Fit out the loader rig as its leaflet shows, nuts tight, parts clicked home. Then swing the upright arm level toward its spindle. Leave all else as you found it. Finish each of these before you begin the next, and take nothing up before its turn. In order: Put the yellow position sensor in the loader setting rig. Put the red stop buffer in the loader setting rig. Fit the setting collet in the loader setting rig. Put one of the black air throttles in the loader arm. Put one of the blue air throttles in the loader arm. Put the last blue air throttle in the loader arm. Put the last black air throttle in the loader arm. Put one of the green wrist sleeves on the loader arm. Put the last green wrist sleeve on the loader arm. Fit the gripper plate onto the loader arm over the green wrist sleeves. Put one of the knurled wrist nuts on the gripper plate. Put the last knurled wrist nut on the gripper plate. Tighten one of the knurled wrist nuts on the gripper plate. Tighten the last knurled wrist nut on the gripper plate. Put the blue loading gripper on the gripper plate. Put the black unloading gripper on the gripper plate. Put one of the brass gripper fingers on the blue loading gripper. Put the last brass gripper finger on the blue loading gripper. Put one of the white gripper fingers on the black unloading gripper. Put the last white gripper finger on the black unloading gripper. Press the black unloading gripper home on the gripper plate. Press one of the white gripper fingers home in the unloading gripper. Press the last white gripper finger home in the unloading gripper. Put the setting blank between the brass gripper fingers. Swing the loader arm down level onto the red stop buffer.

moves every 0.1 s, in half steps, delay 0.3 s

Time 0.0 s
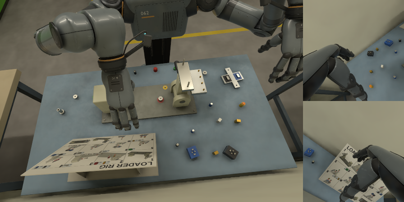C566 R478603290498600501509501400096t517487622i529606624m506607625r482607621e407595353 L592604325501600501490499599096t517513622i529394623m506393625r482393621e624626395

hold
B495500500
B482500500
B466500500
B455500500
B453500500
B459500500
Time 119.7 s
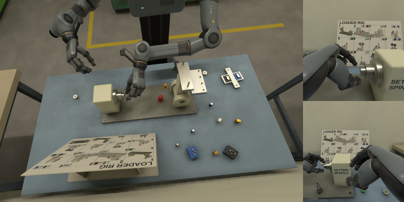C566 R420640356556575466476475406029t517524624i526569625m506570625r487540566e400640478 L464658327452575455464530588021t516479623i526428625m506457575r487460566e565642393

L490498501499500486500
L489498498500500493500
L489498498
L489498498
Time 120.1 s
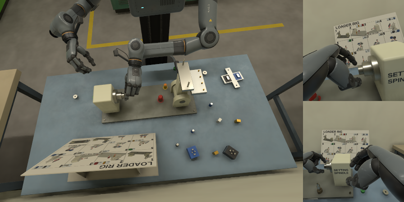C566 R420640356556575466476475406029t517524624i526569625m506570625r487540566e400640478 L463658327466582455470536588022t517480623i526427625m506456575r487460567e559639390

L491500499
L493500500
hold
hold
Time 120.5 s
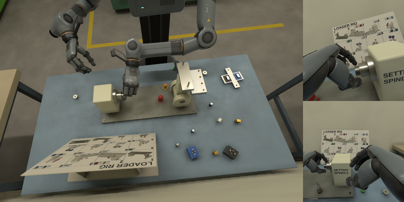C566 R420640356556575466476475406029t517524624i526569625m506570625r487540566e400640478 L460658327467583455471537588022t517480623i526427625m506456575r487460567e557638389

hold
L500500500
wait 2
Lt500495500i500504500
hold
Lt500495500i500504500
Lt500496500i500505500
hold
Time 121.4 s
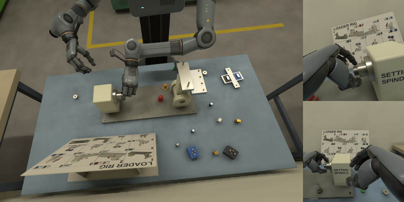C566 R420640356556575466476475406029t517524624i526569625m506570625r487540566e400640478 L460658327467583455471537588019t517478623i526429625m506456575r487460567e556638389

Lt500496500i499505500
Lt500496500i500501500
hold
Li500505499
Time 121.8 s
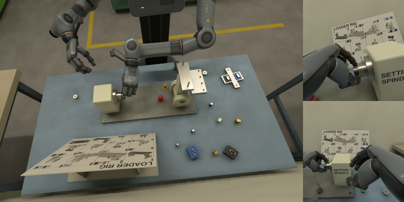C566 R420640356556575466476475406029t517524624i526569625m506570625r487540566e400640478 L460658327467583455471537588013t516474623i525434625m506456575r487460567e556638389

Lt501493498i499511497m500500497r500500498
Lt502487496i499516495r500500497
Lt502488497i499514496m500500497
Lt502493499i500508498m500500497r500500497
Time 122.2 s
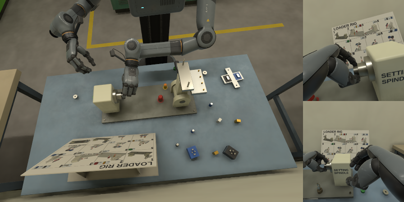C566 R420640356556575466476475406029t517524624i526569625m506570625r487540566e400640478 L460658327467583455471537588010t516472624i525435625m506456575r487460567e557638389

Lt502495499i500507498m500500497r500500497
Lm500500497r500500497
Lm500500497r500500497
Lm500500497r500500497
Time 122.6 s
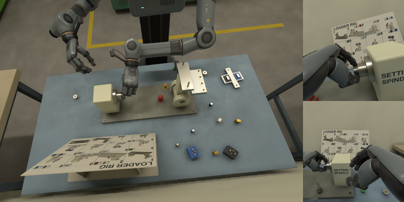C566 R420640356556575466476475406029t517524624i526569625m506570625r487540566e400640478 L460658327467583455471537588009t516472623i525436625m506456571r487460563e556638389

L502500501
Lm500500497r500499498
L504500500
hold
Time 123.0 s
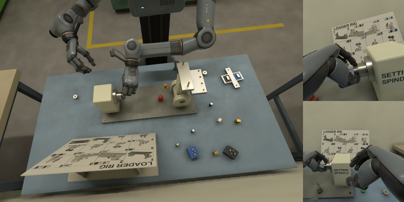C566 R420640356556575466476475406029t517524624i526569625m506570625r487540566e400640478 L460658327467583455471537588010t516472623i525436625m506456567r487460560e556638389

L504500500
hold
L503500502
hold
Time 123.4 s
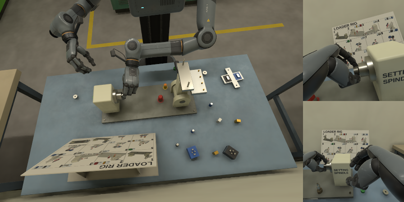C566 R420640356556575466476475406029t517524624i526569625m506570625r487540566e400640478 L461658327467583455471537588010t517472623i525436625m506456564r487459558e557638390

hold
L502500501
hold
hold
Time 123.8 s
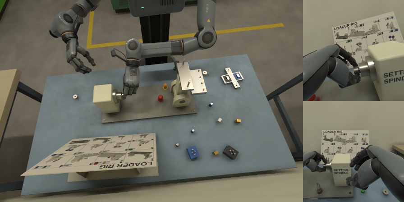C566 R420640356556575466476475406029t517524624i526569625m506570625r487540566e400640478 L461658327467583455471537588010t517472623i525436625m506456564r487459558e558638390

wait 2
L504500500507500500500
L508498498515500502500t500494498i500506498r500499500
L511498497522500501500
L511498497527500502500e503494495
L504498498520502502500
L498498499511502502500
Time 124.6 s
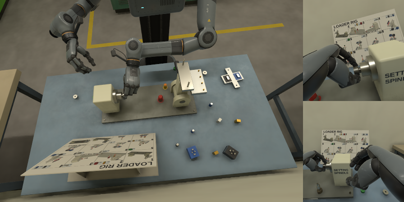C566 R420640356556575466476475406029t517524624i526569625m506570625r487540566e400640478 L462658327466586461470529591010t517472623i525436625m506456564r487458558e558639390

L496498500504500500500
L495498501
L493498500
L491498499
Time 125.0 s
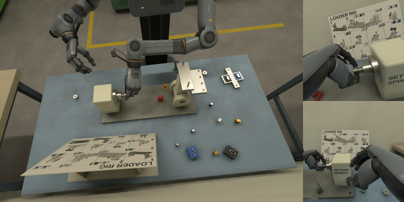C566 R420640356556575466476475406029t517524624i526569625m506570625r487540566e400640478 L463658327465589472471517594010t516472623i525436625m506456564r487458558e558638389

L491500499
L493500500
L493498500
L494498499
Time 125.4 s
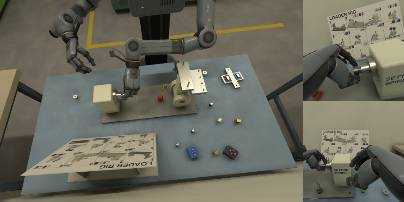C566 R420640356556575466476475406029t517524624i526569625m506570625r487540566e400640478 L461658327465590473471517594010t516472623i525436625m506456564r487458558e556637389

L494500499
L493500500
L493498500i499507498m500499500
R500500500 L493500500t502492499i499509498r500499499
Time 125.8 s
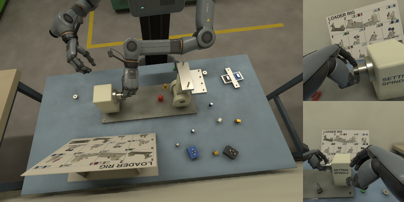C566 R420640356556575466476475406029t517524624i526569625m506570625r487540566e400640478 L460658326465590473470517594010t516472623i525436625m506456564r487458558e555637389

L493500500t502490498i499510497
Lt503488498i499511497m500500499
Lt503487497i499513496
Lt503485496i499514495
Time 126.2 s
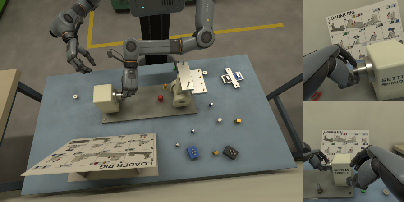C566 R421639356556575466476475406029t517524624i526569625m506570625r487540566e400640478 L460658326465590472470517594010t515472623i525437625m506455564r486457557e554637389

Re481472510 L498500499500500500500
Lt504486496
hold
hold
